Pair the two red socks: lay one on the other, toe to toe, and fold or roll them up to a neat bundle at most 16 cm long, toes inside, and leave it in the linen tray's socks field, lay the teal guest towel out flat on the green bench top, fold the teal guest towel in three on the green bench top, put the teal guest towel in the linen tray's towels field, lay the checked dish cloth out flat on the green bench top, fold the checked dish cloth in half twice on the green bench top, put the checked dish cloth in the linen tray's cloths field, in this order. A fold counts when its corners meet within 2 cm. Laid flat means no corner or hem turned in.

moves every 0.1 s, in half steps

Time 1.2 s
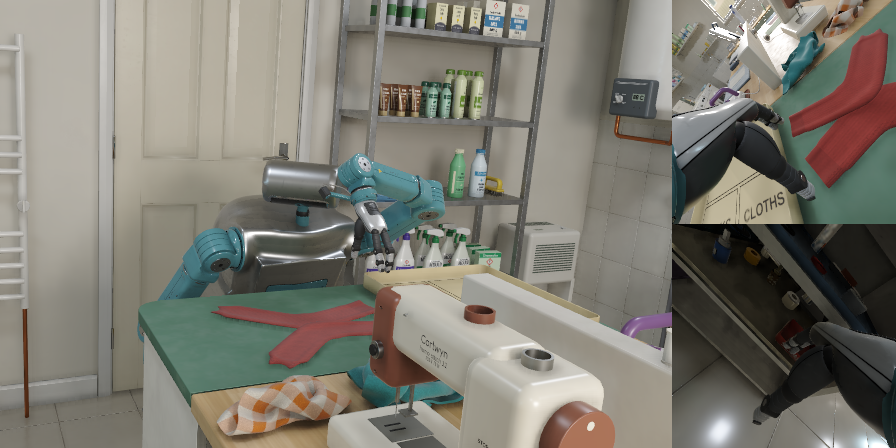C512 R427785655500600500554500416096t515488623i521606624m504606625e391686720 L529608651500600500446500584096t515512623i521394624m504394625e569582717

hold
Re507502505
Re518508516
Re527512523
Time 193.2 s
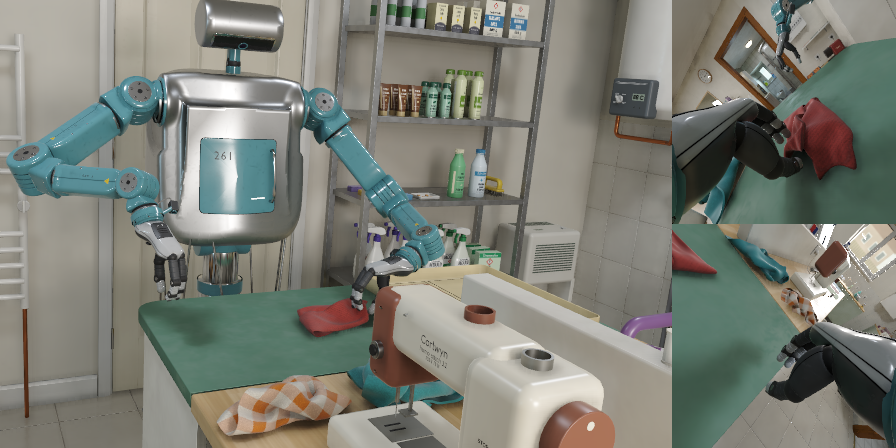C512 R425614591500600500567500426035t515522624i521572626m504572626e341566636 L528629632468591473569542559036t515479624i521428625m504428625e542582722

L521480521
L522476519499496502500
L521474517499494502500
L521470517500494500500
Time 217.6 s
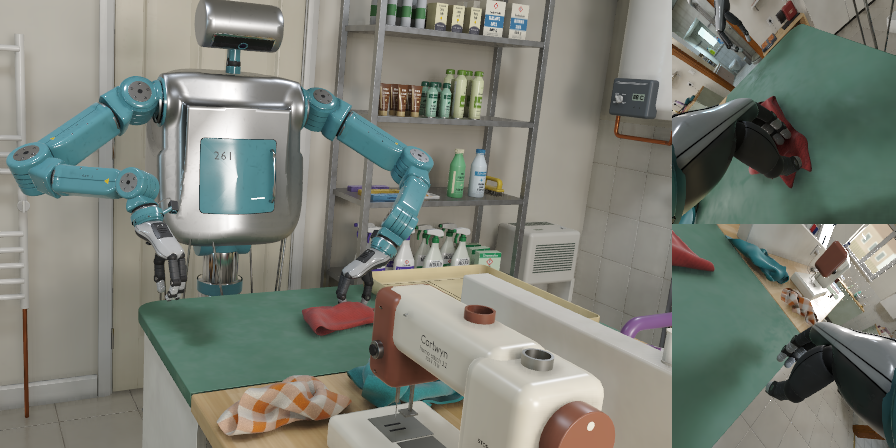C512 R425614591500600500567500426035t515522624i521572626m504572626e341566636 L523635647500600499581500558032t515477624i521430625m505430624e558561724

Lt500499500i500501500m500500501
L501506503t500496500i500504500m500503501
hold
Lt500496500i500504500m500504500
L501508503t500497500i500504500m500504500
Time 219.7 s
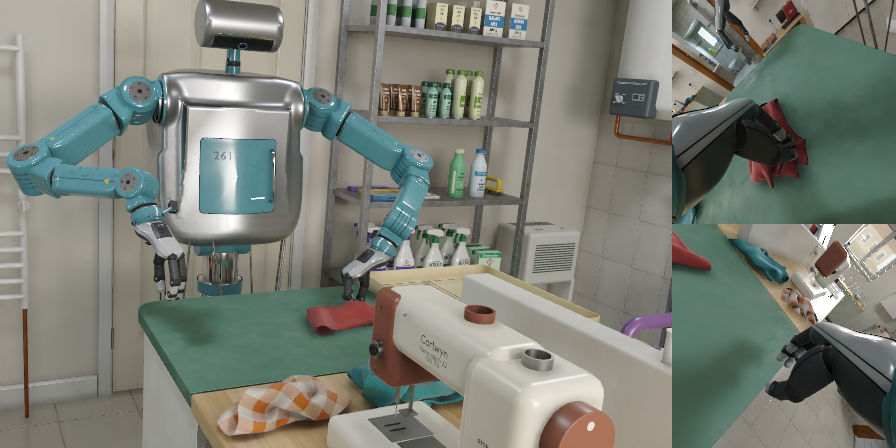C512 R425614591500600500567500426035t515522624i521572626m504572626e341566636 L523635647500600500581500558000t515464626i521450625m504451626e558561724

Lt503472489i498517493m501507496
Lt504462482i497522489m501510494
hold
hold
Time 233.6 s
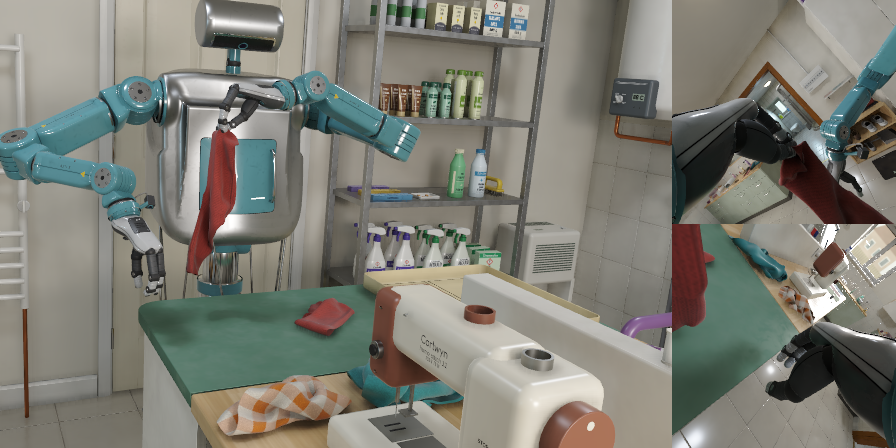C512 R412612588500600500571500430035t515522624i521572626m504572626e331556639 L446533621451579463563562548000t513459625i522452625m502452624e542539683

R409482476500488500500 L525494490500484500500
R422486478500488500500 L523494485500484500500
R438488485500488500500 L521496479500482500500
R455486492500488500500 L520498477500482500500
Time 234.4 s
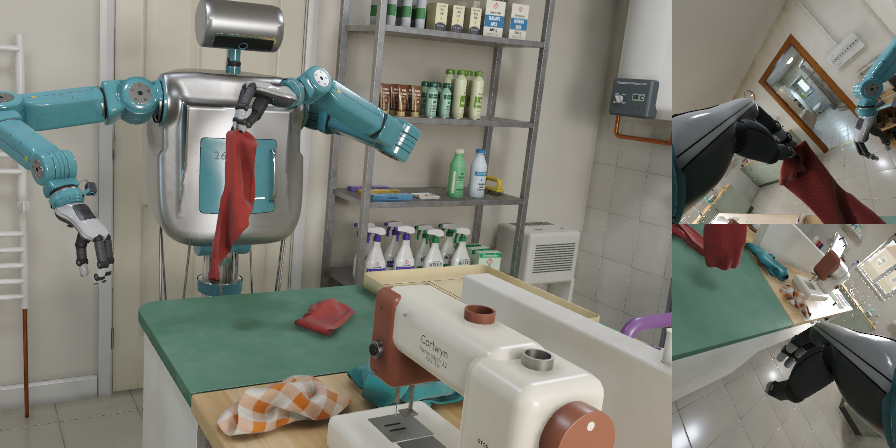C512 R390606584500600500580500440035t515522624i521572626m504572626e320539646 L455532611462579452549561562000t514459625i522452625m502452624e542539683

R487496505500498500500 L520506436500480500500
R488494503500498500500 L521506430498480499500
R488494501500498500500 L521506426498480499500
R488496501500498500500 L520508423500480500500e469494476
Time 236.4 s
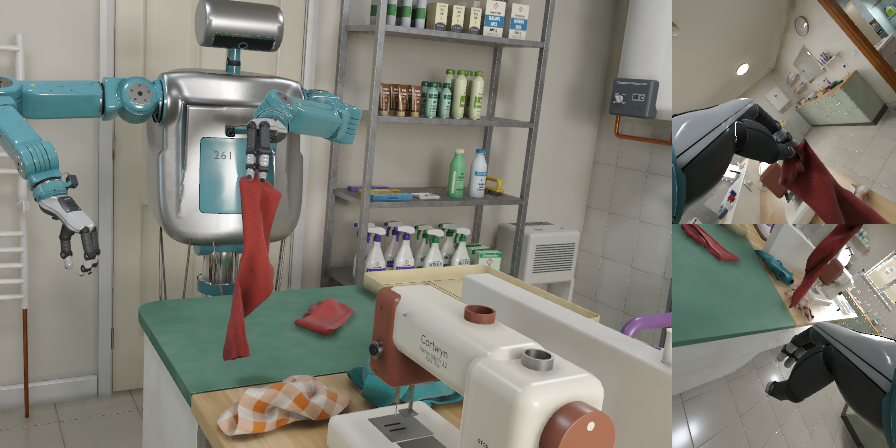C512 R382603586500600500584500446035t515522624i521572626m504572626e317531649 L470547553500581441499559581000t514459625i522451625m502452624e506530664

L500542536509500500500
L500546540509500500500
L498548546509500500500
L496550549509500500500
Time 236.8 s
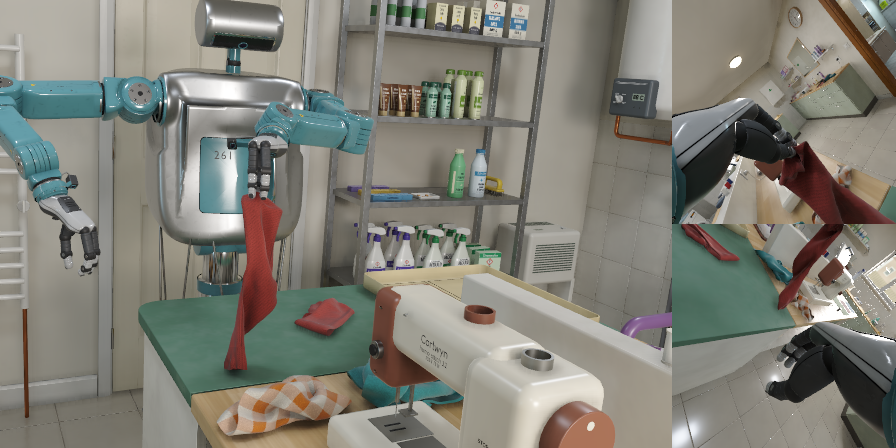C512 R382603586500600500584500446035t515522624i521572626m504572626e317531649 L470557561500584446499554584000t514459625i522451625m502452624e514536666

L496552549509500500500
L498552546509500500500e529522514
L500550547509500500500
L500548549511500501500
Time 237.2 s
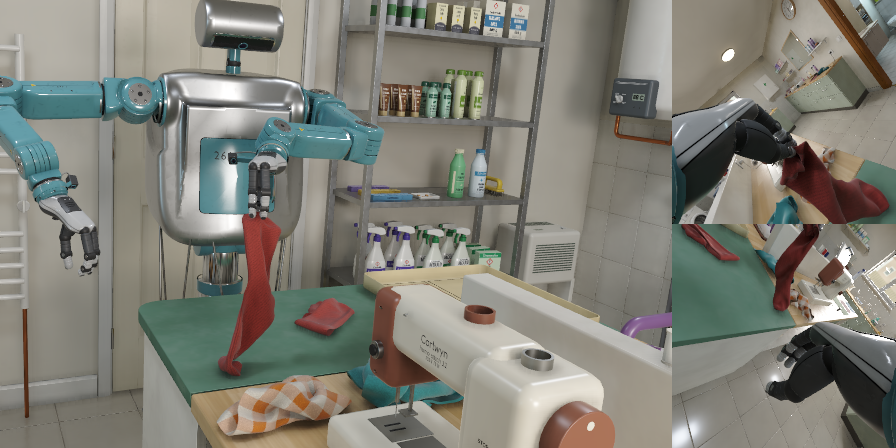C512 R382604586500600500584500446035t515522624i521572626m504572626e317531649 L470568572501587451499549587000t514459625i522451625m502452624e521542670

L500544549511500501500
L500544547511500501500
L499544544509500500500
L498544541511500501500
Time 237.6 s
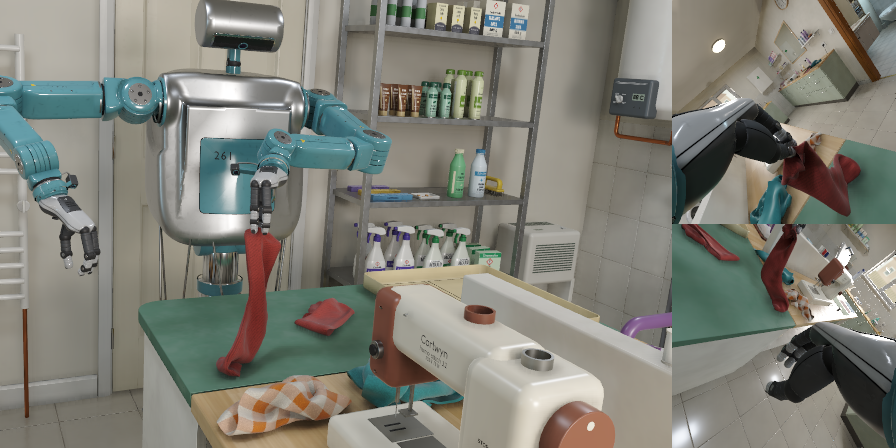C512 R382603586500600500584500446035t515522624i521572626m504572626e317531649 L470578583500591458499542591000t514459625i522451625m502452625e526547673

L497544543511500501500e514512511
L496546545512500499500
L498542546510500498500
L500542545509500500500
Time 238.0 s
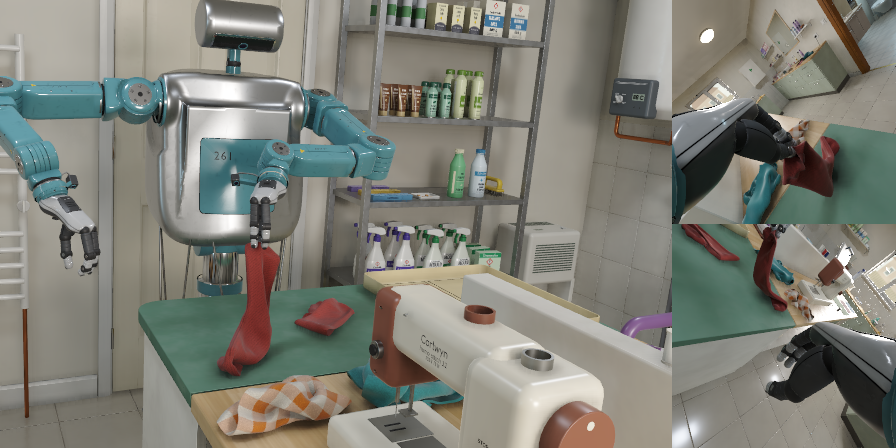C512 R382603586500600500584500446035t515522624i521572626m504572626e317531649 L469588592501593464499536593000t514459625i522451625m502452625e529551676

L500542545511500501500
L501544543511500501500
L500544542511500501500
L502544541509500500500
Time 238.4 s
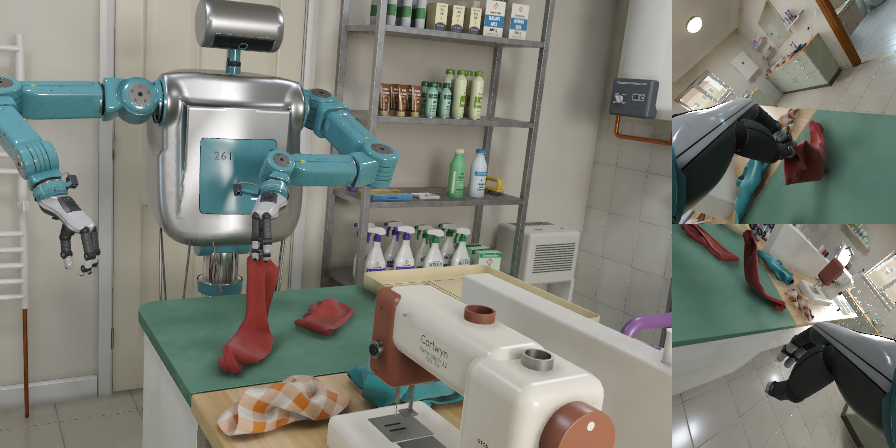C512 R382603586500600500584500446035t515522624i521572626m504572626e317531649 L469597602500596471499529596000t513458625i522451625m502452625e531556680

L500546542509500500500e508516515
L498546541511500501500
L499546539511500501500
L499544539509500500500
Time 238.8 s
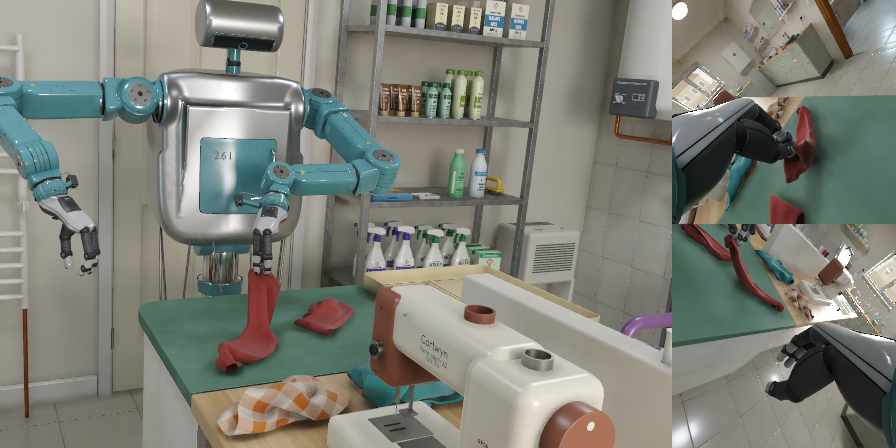C512 R382603586500600500584500446035t515522624i521572626m504572626e317531649 L469607611500598478499522598000t514458625i522451625m502452625e533560684

L499540539509500500500
L500538540509500500500
L499534539509500500500
L498530541509500500500e506508510
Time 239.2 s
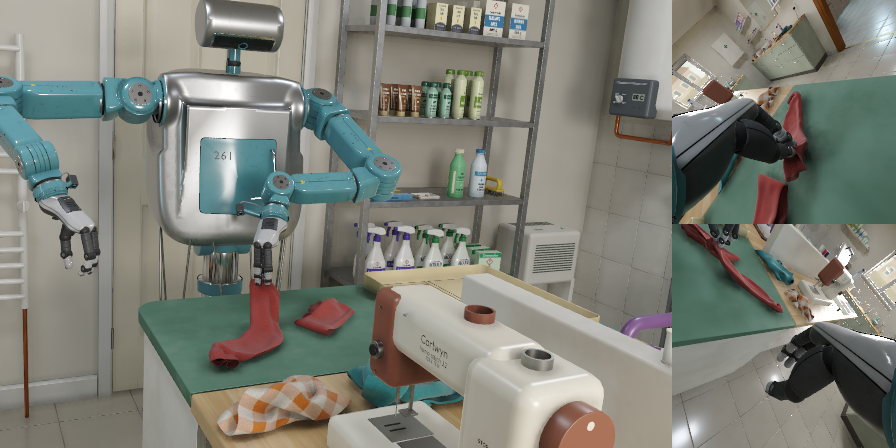C512 R382603586500600500584500446035t515522624i521572626m504572626e317531649 L469615620500599484499516599000t514458625i522451625m502452625e534564687

L496528545512500499500
L496526545512500499500
L497524547512500499500
L499522548513500502500
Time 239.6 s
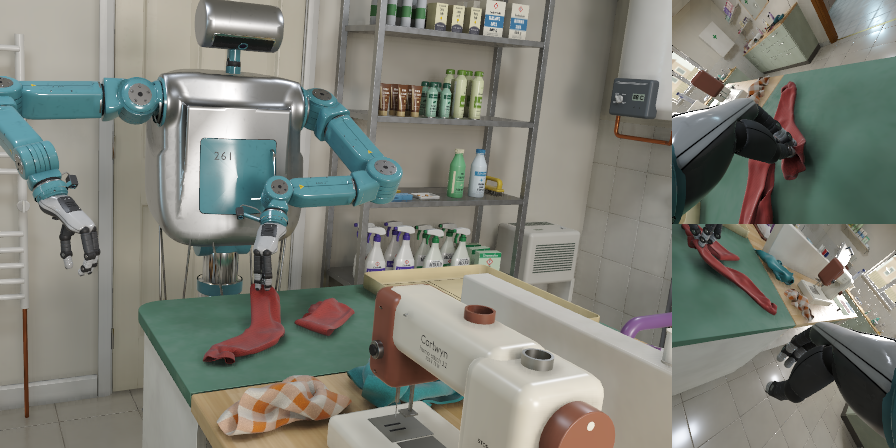C512 R382603586500600500584500446035t515522624i521572626m504572626e317531649 L469621630500600492499508600000t514458625i522451625m502452625e535566690

L499518548513500502500
L501516547512500499500
L501516547512500499500e507502512
L500512545511500501500
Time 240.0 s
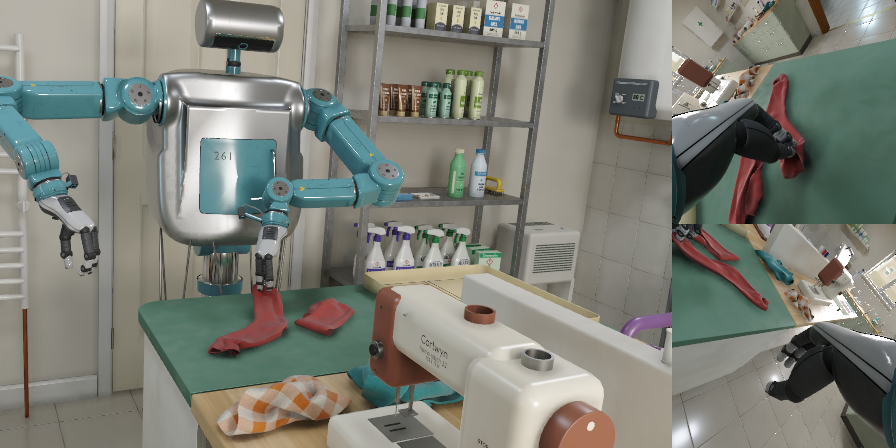C512 R382603586500600500584500446035t515522624i521572626m504572626e317531649 L469625641500600500499500600000t513458625i522451625m502452625e537568693

L499508529
L499504511
L499500502503500499500
hold
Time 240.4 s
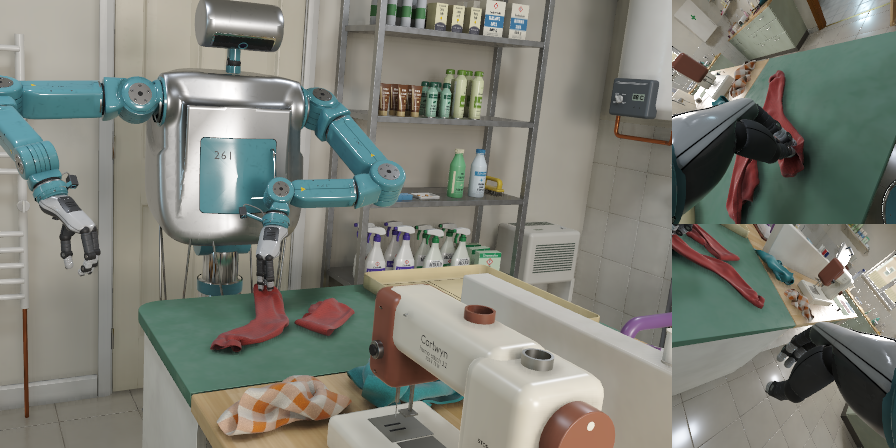C512 R382603586500600500584500446035t515522624i521572626m504572626e317531649 L469626645500600504499496600000t513458625i522451625m502452625e538568694

L500500500500500500500
hold
L500500500
L499500497
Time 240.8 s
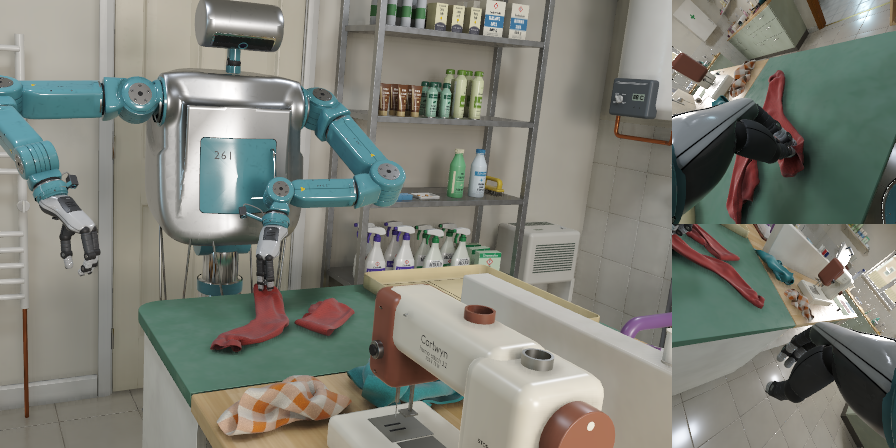C512 R382603586500600500584500446035t515522624i521572626m504572626e317531649 L469626645500600504499496600000t513458625i522451625m502452625e538568694

L499508493
L501516489498500499500
L501520489
L500520491497500501500
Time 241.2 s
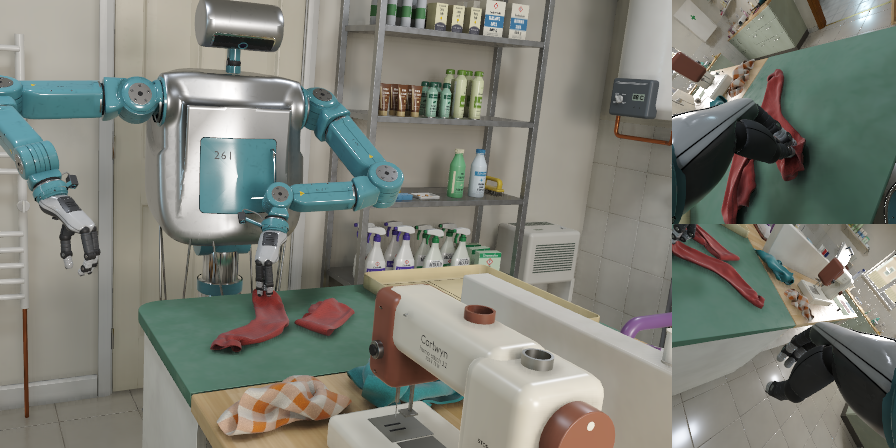C512 R382603586500600500584500446035t515522624i521572626m504572626e317531649 L469629643500600503499497600000t513458625i522451625m502452625e537570694

L500518491
L501516494
L501514494498500499500
L498510495496500500500
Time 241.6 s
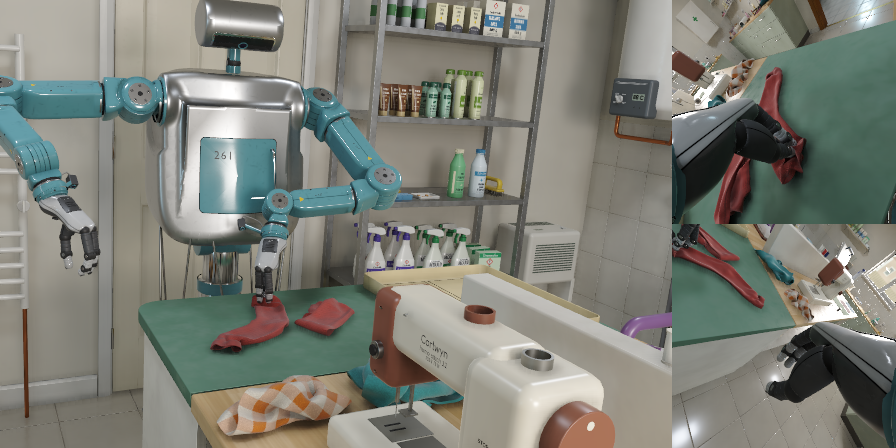C512 R382603586500600500584500446035t515522624i521572626m504572626e317531649 L469632641500600501499499600000t513458625i522451625m502452625e536571695

L497508496
L498508499
L500506500
hold
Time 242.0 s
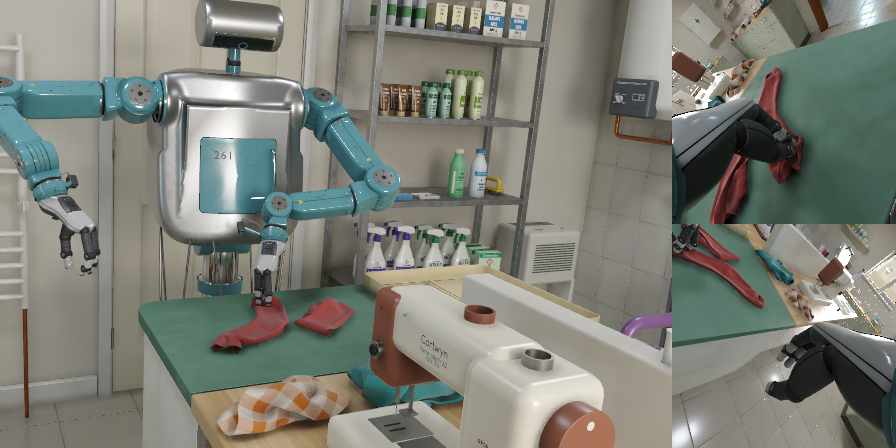C512 R382603586500600500584500446035t515522624i521572626m504572626e317531649 L469634641500600500499500600000t513458625i522451625m502452625e535572695

hold
Li496522488
Lt504479490i498512494m502503497
Lt502503498i499490501m502487500
Lt501520500i499479501m501478501
Lt501524500i497476500m501482500
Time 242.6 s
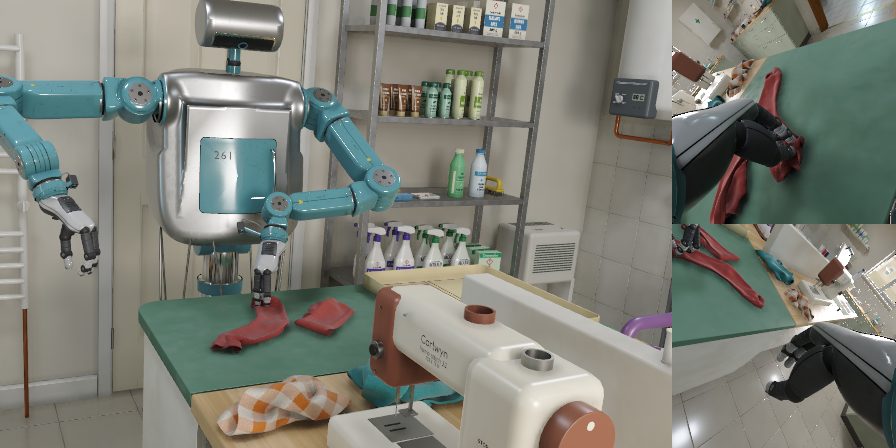C512 R382603586500600500584500446035t515522624i521572626m504572626e317531649 L469634641500600500499500600004t515461623i523443626m503441625e535572695

Lt501522501i498481499m501484500
Lt500509500i499492499m501493500
Lt500501500
Li500501500
hold
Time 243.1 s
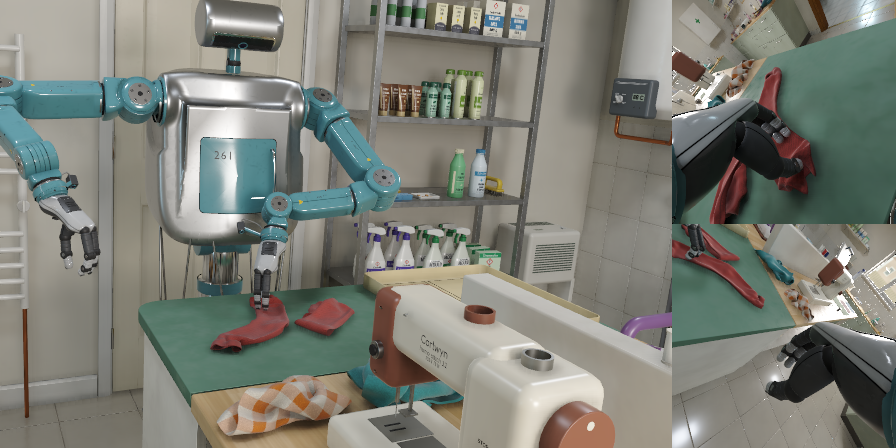C512 R382603586500600500584500446035t515522624i521572626m504572626e317531649 L469634641500600500499500600038t515480624i521427625m504426625e535572695

hold
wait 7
L503480499498502499500e510486494
L506460501498506499500
L510456503500508500500
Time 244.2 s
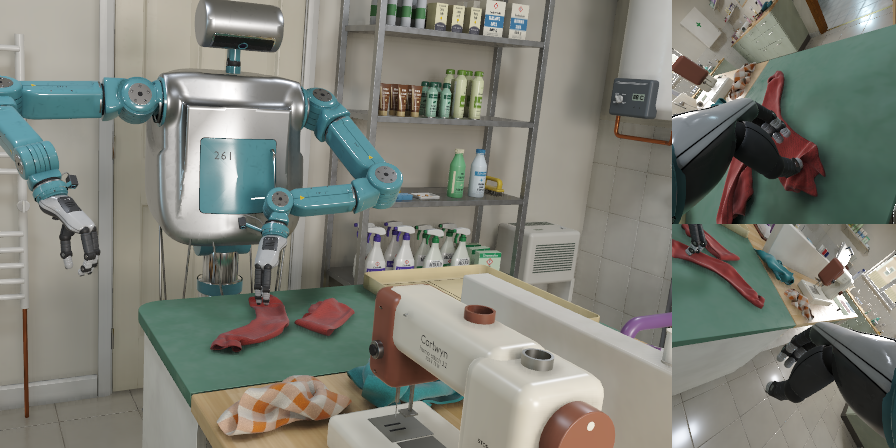C512 R382603586500600500584500446035t515522624i521572626m504572626e317531649 L469629641500600499501501600038t515480624i521427625m504426625e537570694

L511460505500508500500
L514466509498508499500
L520470510498510499500
L526472515497512501500
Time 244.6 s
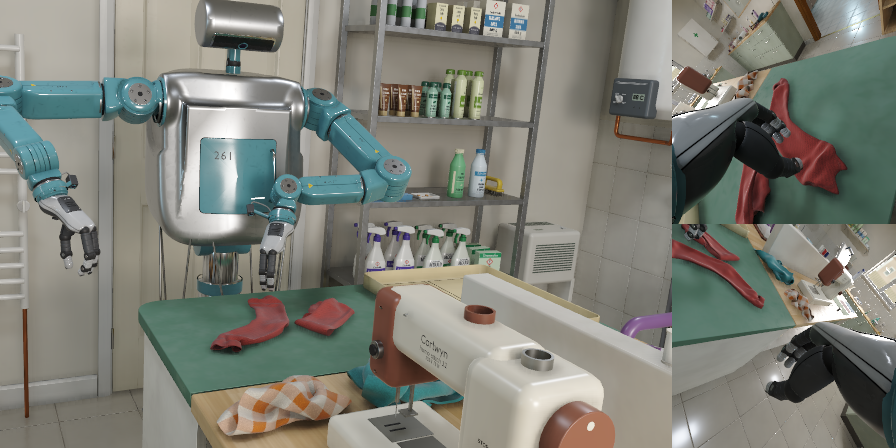C512 R382603586500600500584500446035t515522624i521572626m504572626e317531649 L472622643500600498508502600038t515480624i521427625m504426625e542565696

L533474518497512501500
L544478524497512501500e545466540
L551480527496512500500
L558480531496510500500
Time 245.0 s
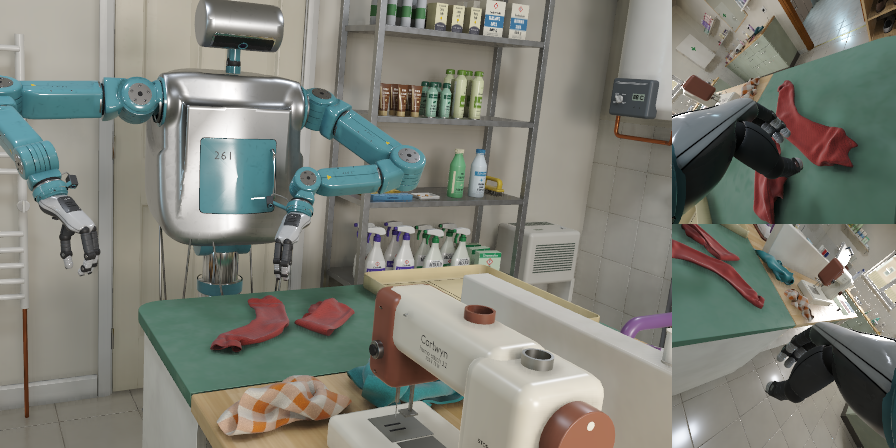C512 R382603586500600500584500446035t515522624i521572626m504572626e317531649 L482617647500600495517505598038t515480624i521427625m504426625e552558705

L565482532497510501500
L574486536497512501500
L580490541497512501500e542448596
L586494547497512501500
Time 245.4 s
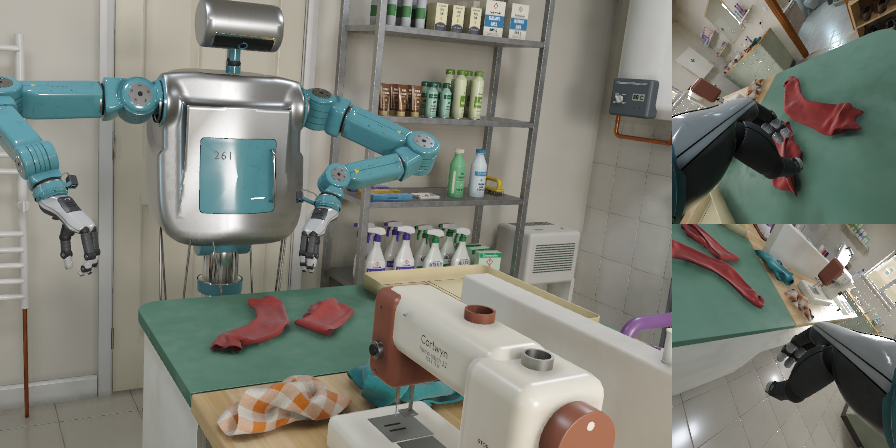C512 R382603586500600500584500446035t515522624i521572626m504572626e317531649 L497613655499600493525507597038t515480624i521427625m504426625e562549723

L583496545497510501500
L553498528497506501500
R500500500 L520500510
hold
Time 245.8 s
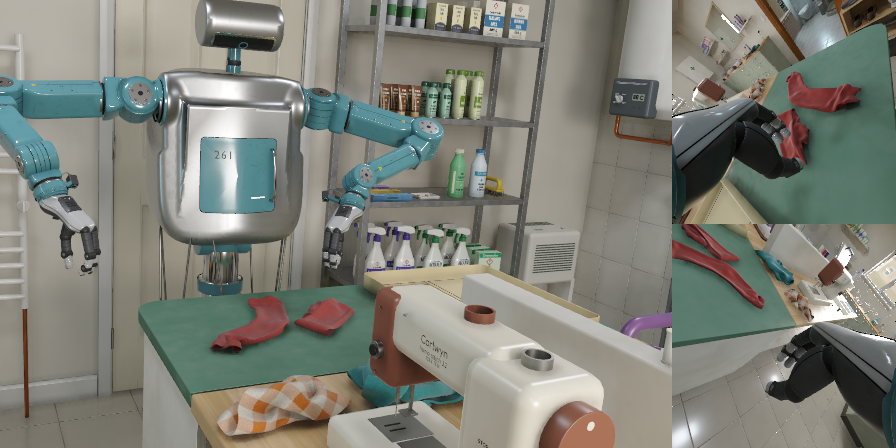C512 R382603586500600500584500446035t515522624i521572626m504572626e317531649 L509613661497600491530510595038t515480624i521427625m504426625e565543738

hold
L504504493503510499500t500497500i500502500m500503500
L510508485505522498500t500496500m500501500
L510510480505526498500t501487498i500507499m500504499
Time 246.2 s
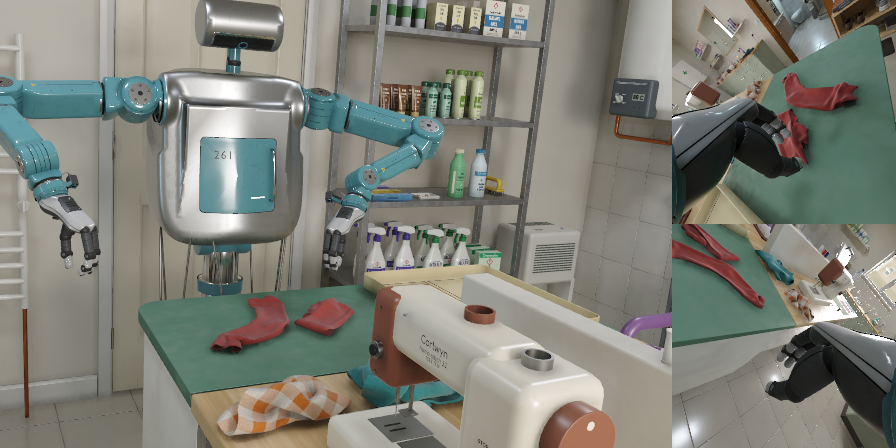C512 R382603586500600500584500446035t515522624i521572626m504572626e317531649 L510614659498600493537507593035t515478624i521428625m504428625e566541735

L509510482504526497500t500499500i500501500m500501500
L508512484504526497500t500491498i500506499m500505499
L508514484505526498500t499505501i500498501m500500501e500472455
L508516484505526498500
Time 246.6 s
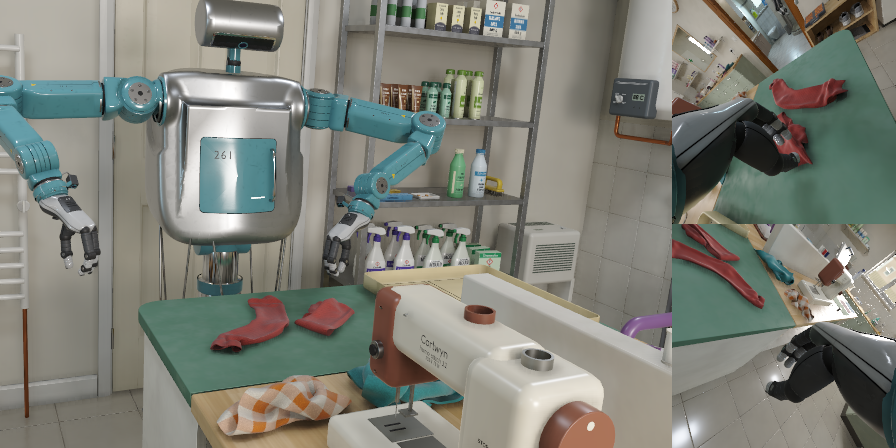C512 R382603586500600500584500446035t515522624i521572626m504572626e317531649 L511616656498600497555504584023t516471623i521433625m504431625e566537728

L508516484504526495500m500498500
L508518484504526495500e492486456
L509520482504526497500e492500465
L509522482503522499500
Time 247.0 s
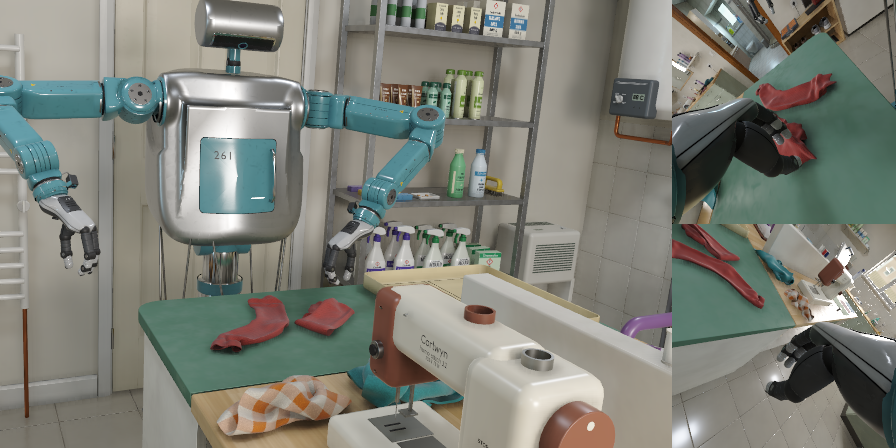C512 R382603586500600500584500446035t515522624i521572626m504572626e317531649 L513620652501600500570500572031t515476624i521430626m504429625e564534719

L508524484502518501500
L509528486500516500500
L509530486500516500500
L506520492500510500500
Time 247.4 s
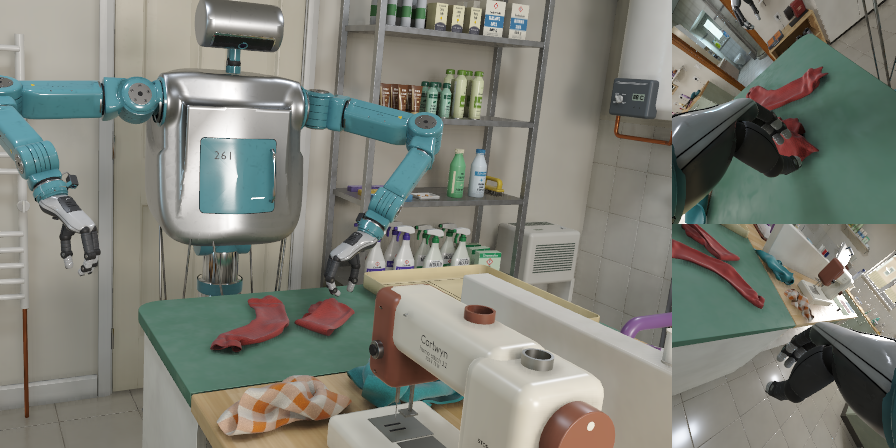C512 R382603586500600500584500446035t515522624i521572626m504572626e317531649 L515626649500600501578499562031t515476624i521430626m504429625e562539715

L502508496
hold
hold
L500512500
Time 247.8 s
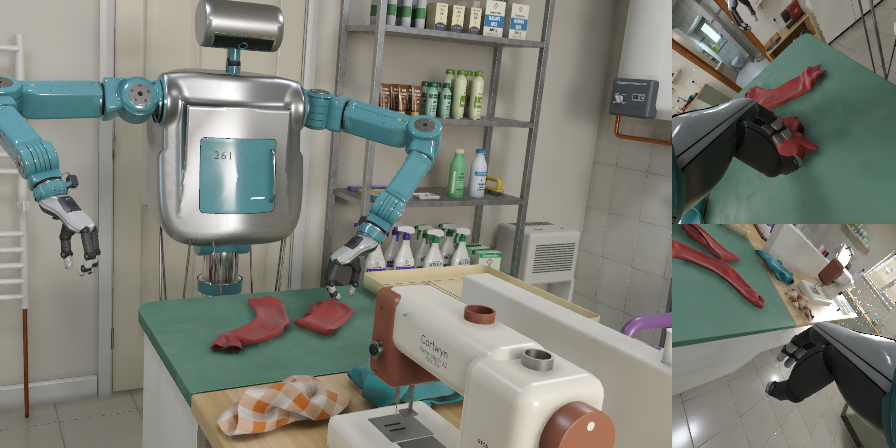C512 R382603586500600500584500446035t515522624i521572626m504572626e317531649 L515627648500600500579500561031t515476624i521430626m504429625e562540714

L497524501
L495530502
L496528500
L497518501498502499500
